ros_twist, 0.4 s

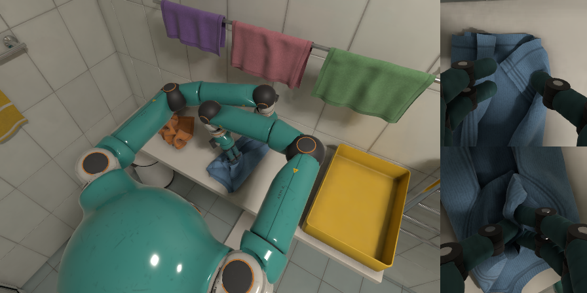R 435 33 911, 14 -25 -96, -33 -92 19, 0, tips 0 -5 143, 12 8 145, -12 8 145. L 614 -11 935, 34 2 -94, -2 -100 -3, 30, tips 0 24 146, 12 -23 147, -12 -23 147. Base. Camera -10 -258 1667, 48 37 -79, 58 -81 -2

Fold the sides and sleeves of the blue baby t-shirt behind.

right_twist: {linear: {x: 0.000, y: -0.001, z: 0.000}, angular: {x: 0.07, y: 0.02, z: 0.00}}
right_gripper: {position: 0.000}
right_thumb: {thumb_x: 0.000, thumb_y: 0.000, thumb_z: 0.000}
right_index: {index_x: 0.000, index_y: 0.000, index_z: 0.000}
right_middle: {middle_x: 0.000, middle_y: 0.000, middle_z: 0.000}
left_twist: {linear: {x: 0.003, y: 0.009, z: 0.000}, angular: {x: -0.02, y: 0.00, z: -0.07}}
left_gripper: {position: 0.030}
left_thumb: {thumb_x: 0.000, thumb_y: 0.000, thumb_z: 0.000}
left_index: {index_x: 0.000, index_y: 0.000, index_z: 0.000}
left_middle: {middle_x: 0.000, middle_y: 0.000, middle_z: 0.000}
cmd_vel: {linear: {x: 0.000, y: 0.000}, angular: {z: 0.000}}
